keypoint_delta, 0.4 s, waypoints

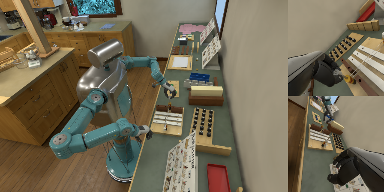R -76 818 600, 0 100 0, 86 0 51, 33, tips 15 23 124, 22 71 125, 4 71 125. L 128 879 1036, 0 100 0, -94 0 34, 11, tips 16 -33 124, 21 -58 125, 3 -60 125. Base. Camera 1893, -6 63 77, 100 9 0

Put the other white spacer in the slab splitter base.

R500500500504501503496501498t500500500i500500500m500500500 L500539501509500496489500503t499486495i499506498m501508496
